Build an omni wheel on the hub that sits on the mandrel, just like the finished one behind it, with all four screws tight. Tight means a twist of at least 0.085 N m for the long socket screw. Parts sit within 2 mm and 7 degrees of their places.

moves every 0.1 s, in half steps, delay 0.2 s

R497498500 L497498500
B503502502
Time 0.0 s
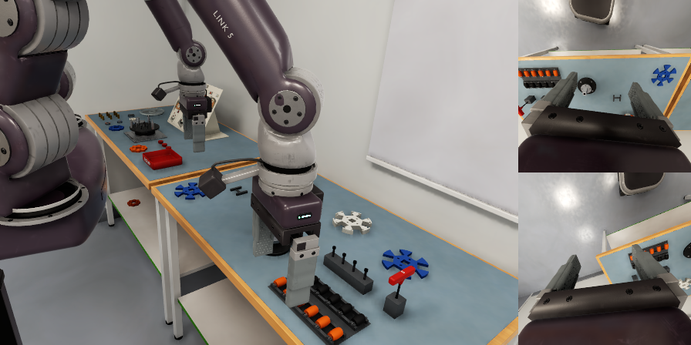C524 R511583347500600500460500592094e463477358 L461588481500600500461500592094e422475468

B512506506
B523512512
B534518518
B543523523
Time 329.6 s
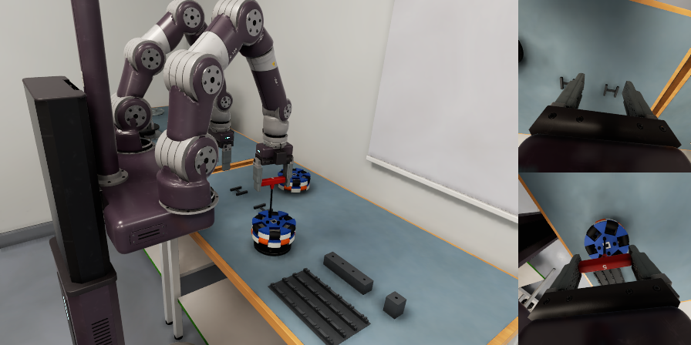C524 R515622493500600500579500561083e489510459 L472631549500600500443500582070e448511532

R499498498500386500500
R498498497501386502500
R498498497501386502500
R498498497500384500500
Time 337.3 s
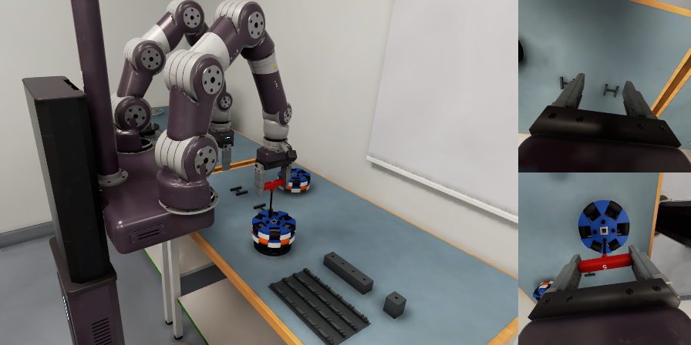C524 R515625492500600500409500458083e490511460 L472631549500600500443500582070e448511532

R497500499498616501500
R497500499498618501500
R497500499500620500500
R497500499502620499500
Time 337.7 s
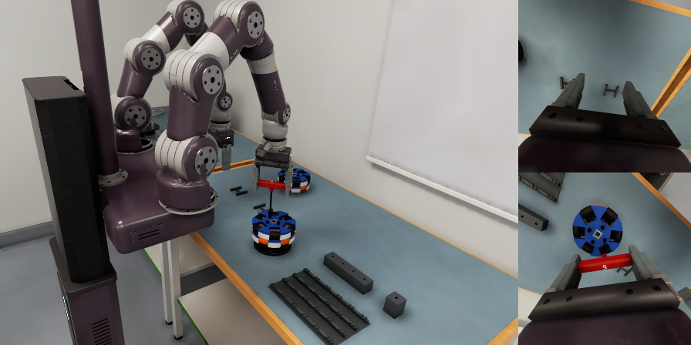C524 R515625492500600500409500542083e490511461 L472631549500600500443500582070e448511532

R499500498500620500500
R500500500500620500500
R500500500500616500500
R499500498500596500500
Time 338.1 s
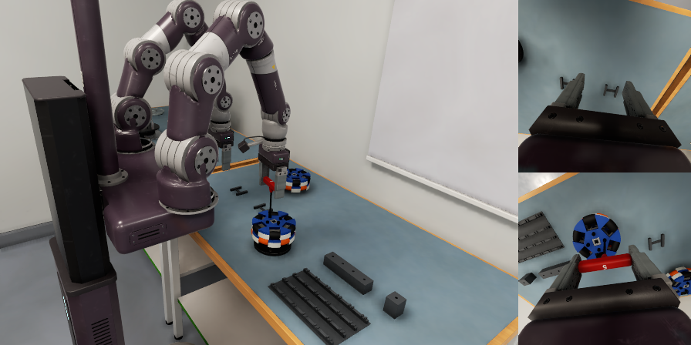C524 R515625492500600500476500597083e490511461 L472631548500600500443500582070e448511532

R499502498502572499500
R499502498500550500500
R499502498500536500500
R499502498500524500500
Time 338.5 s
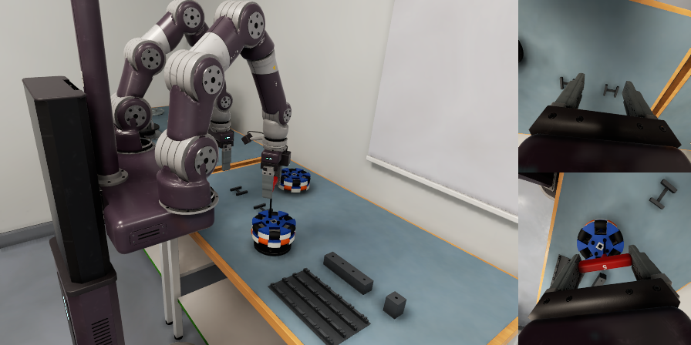C524 R515625492500600500538500593083e490511461 L472631548500600500443500582070e448511532

R499502498499516498500
hold
hold
hold
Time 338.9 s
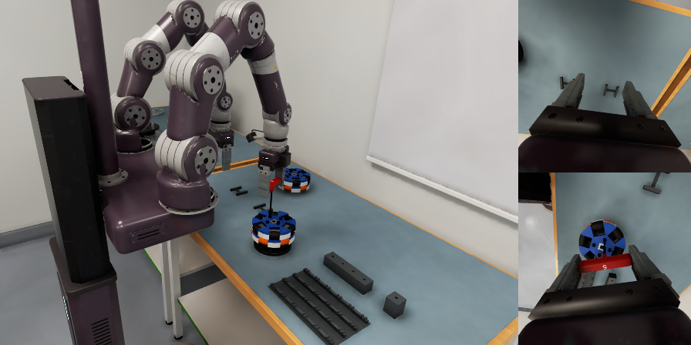C524 R515625492500600500551500586083e490511461 L472631548500600500443500582070e448511532

R497502499500494500500
R497500499500484500500
R497486499500480500500
R499474498500474500500
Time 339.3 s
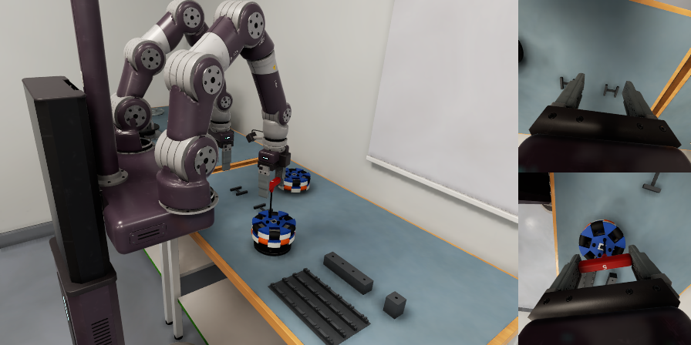C524 R515625492500600500549500587083e490511461 L472631548500600500443500582070e448511532

R500472488500442500500
R502480478500404500500
R504486475500384500500
R507488475500382500500
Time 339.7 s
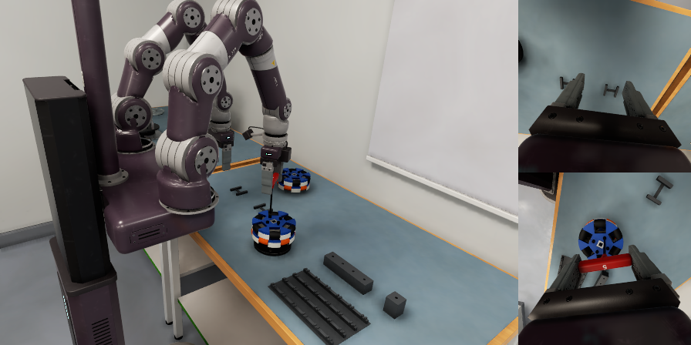C524 R515621491500600500516500599083e488508457 L472631549500600500443500582070e448511532

R506492478500382500500
R503496482500382500500
R503498485500382500500
R503498485500384500500
